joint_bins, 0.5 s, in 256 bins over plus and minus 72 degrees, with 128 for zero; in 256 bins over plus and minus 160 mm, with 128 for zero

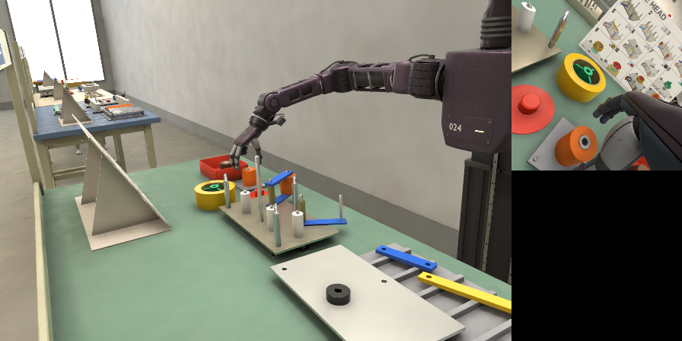R joints 98 90 -110 86 95 -41 -7, 447 -507 77, 0 0 -100, 100 1 0, 67, tips 13 0 105, 20 79 105, 6 79 105, -8 34 55, -18 33 50. Torso joints 656. Base. Camera 968 615 445, -42 -86 -30, -89 46 -7

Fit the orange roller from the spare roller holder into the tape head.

122 126 125 125 131 137 126 212 128 128 128 128 128 128 128 128 128 128 128 128 128 128 128 128 128 128 128
